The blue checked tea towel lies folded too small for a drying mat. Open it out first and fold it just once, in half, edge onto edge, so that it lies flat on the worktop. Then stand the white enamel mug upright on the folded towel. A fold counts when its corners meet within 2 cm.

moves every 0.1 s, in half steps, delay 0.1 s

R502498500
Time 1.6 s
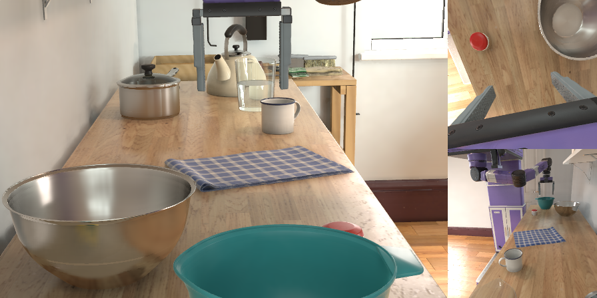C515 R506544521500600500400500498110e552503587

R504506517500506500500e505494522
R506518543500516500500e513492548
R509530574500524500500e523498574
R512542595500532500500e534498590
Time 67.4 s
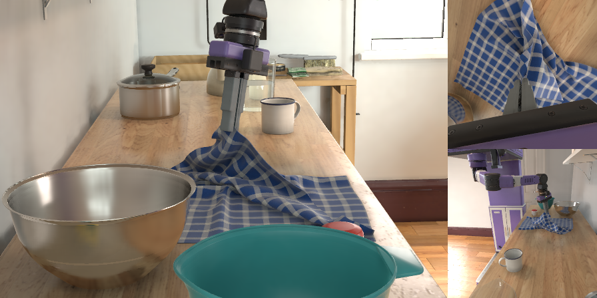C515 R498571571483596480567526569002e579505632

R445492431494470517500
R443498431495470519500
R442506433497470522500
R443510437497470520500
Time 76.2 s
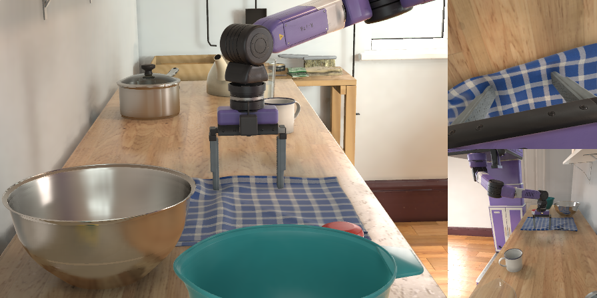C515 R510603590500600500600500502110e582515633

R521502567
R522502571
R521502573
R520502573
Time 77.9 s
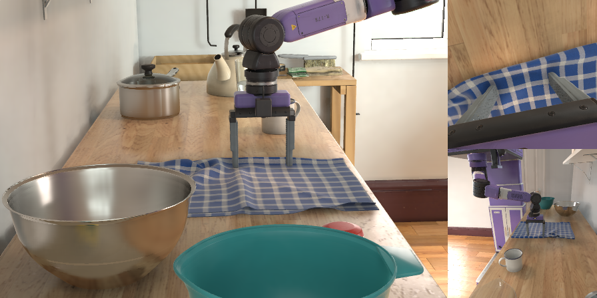C515 R517599620500600500600500507100e597511645

R451436437501458504460
R435458419501446504463
R426480406502440507500
R422494399502438507500
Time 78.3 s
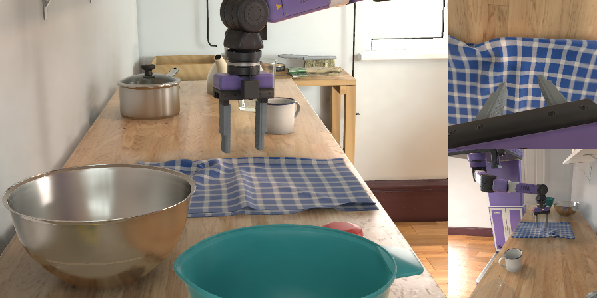C515 R506590606497600500592503538051e588506640

R420496398502436507500
R420496398504436507500
R420496398506436510500
R420496398506436510500
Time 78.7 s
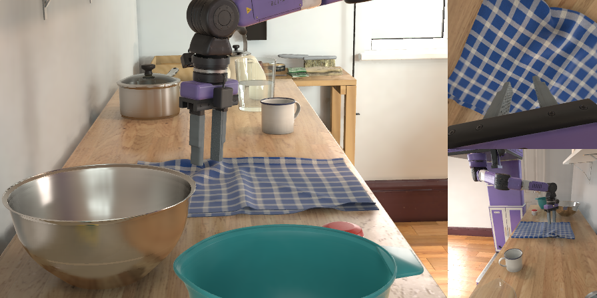C515 R488590585493600500564504577042e571505623

R419498400506436508500
R423510403508436508500
R425526408508440508500
R441536428506452508500
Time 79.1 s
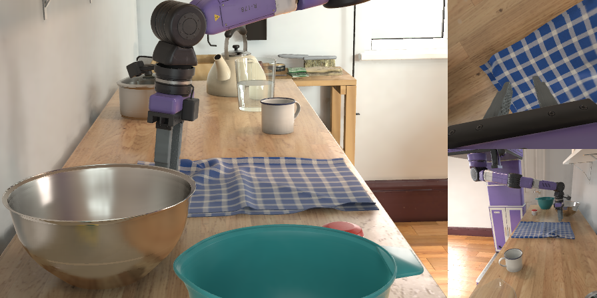C515 R471592563488599500520502598042e557506600

R461540449504466507500
R479530476503482505500
R494512492501494502500
hold
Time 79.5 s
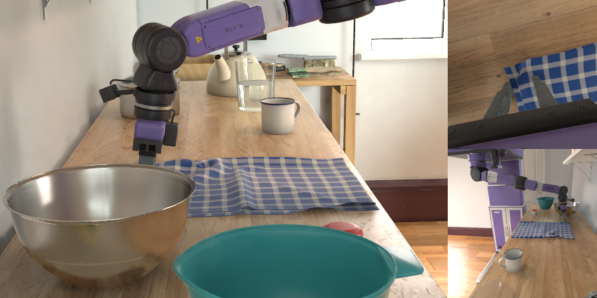C515 R463599554485599500498500600042e552511580

hold
R502498500
hold
hold
R502498500
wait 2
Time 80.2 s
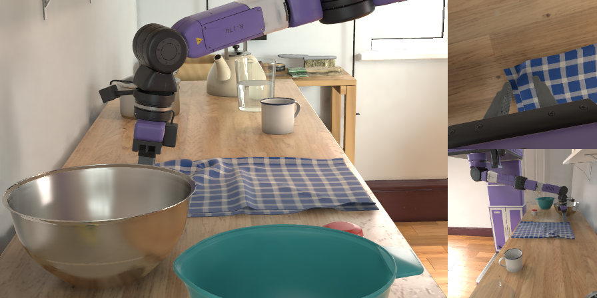C515 R463599554485599500499500600042e552511580

R506508501
R508516502
R508514502
R506508499
hold
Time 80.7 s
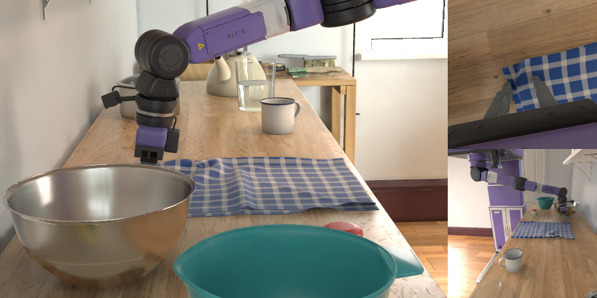C515 R464602554485599500499500600042e553513580

R502498500500500500497
hold
hold
hold
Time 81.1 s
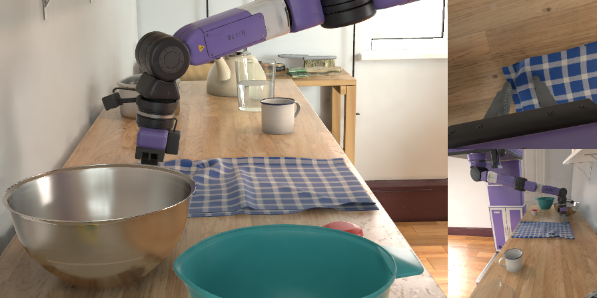C515 R464602554485599500499500600039e553513580

hold
R502500499
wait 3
R502500500500500500490
R502500507
R502500511500500502490
R502500511500500502490
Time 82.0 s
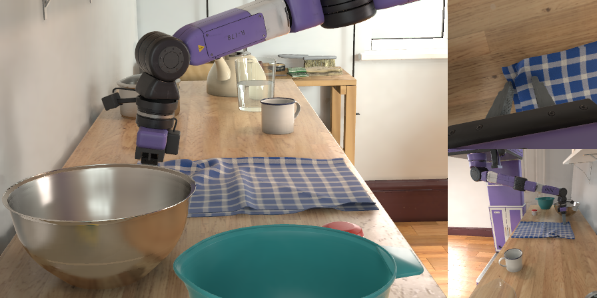C515 R464602555485599500499499600029e553513581

R503500513500500500490
R503500513500500500490
R503500515500500500491
R501502513500500500495
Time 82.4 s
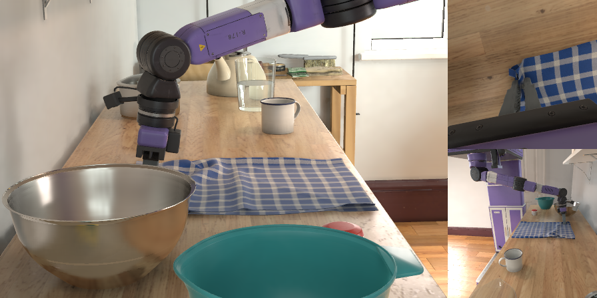C515 R464602558484599500499500600008e553513583

R502502511
R503500505500500500495
hold
hold
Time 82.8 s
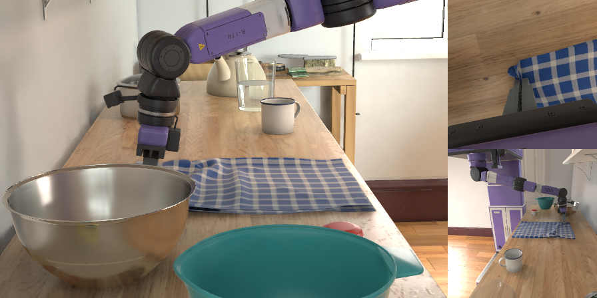C515 R464602559484599500498500600003e553513583

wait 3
R504490501
R508474502
R510454502
R510446500
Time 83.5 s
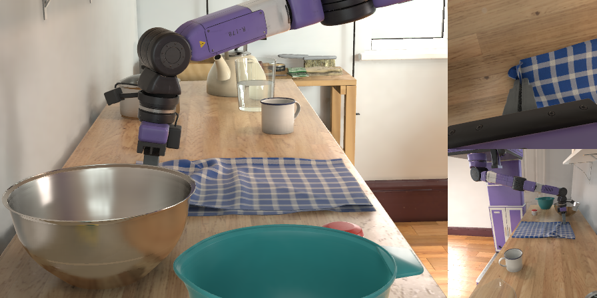C515 R464600559484599500498500600002e553512586

R506462499
hold
hold
hold
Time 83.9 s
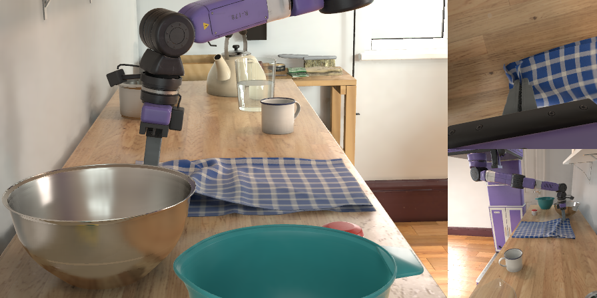C515 R465593559484599500498500600002e554508590

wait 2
R506490493
R509486488
R512488484
R512494482
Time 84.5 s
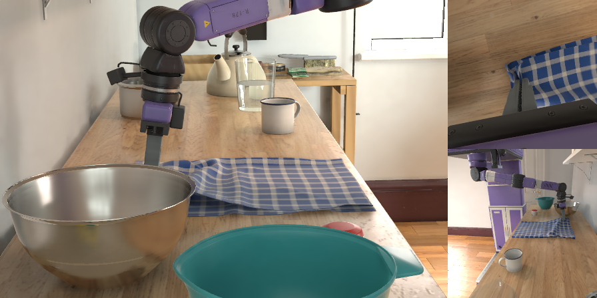C515 R466592558484599500498500600002e554507591

R507498487
R503498495
hold
hold
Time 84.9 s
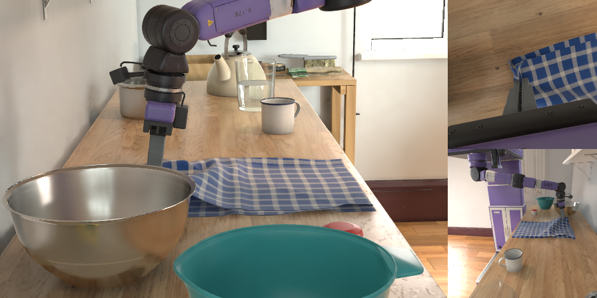C515 R467592556484599500498500600002e554506591

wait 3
R497508495
R491520494
R489528493
R491526496500500500513
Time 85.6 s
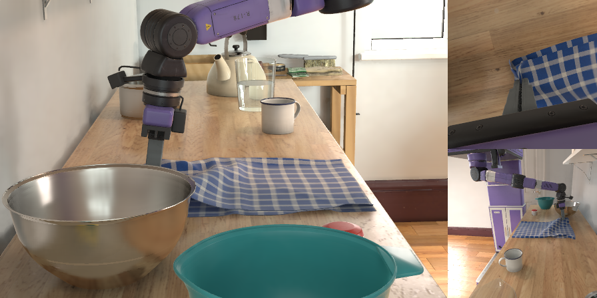C515 R466595555485599500498500600002e553509586

R496516491
R499502485500500502525
R500494482
R503488480
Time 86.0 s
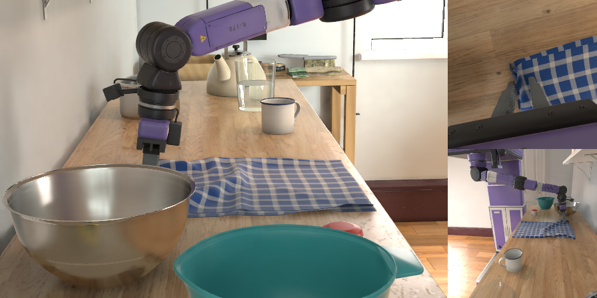C515 R465598553485599500498500600034e553510583

R510472484
R518456494
R524450502
R526454504
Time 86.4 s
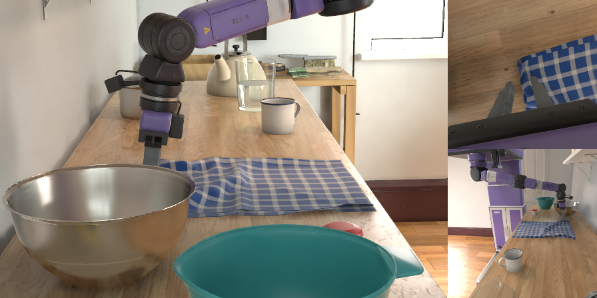C515 R466593550484599500498500600034e553507586

R518470502
hold
hold
hold
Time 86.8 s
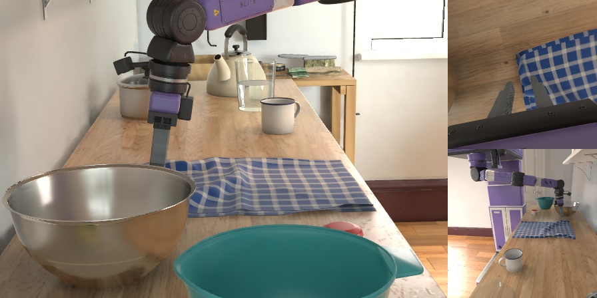C515 R470587551484599500498500600034e554504592

R510502500502482499466
R517508504505464497500
R523510508507450496500
R527508509510438494500
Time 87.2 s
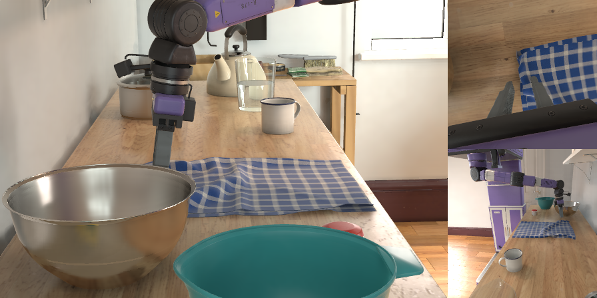C515 R471588551485599500485498599034e554504593

R529504509508432494500
R529500509506432493500
R531498509506434493500
R531498509506434493500
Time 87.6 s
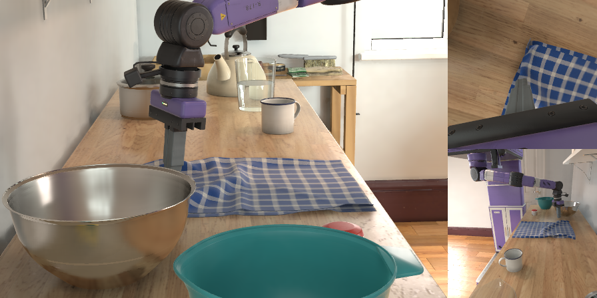C515 R477590553490599499440494580000e555504597

R529498509506432493500
R529502509506432493500
R529520509503432495500
R529538509501434494500
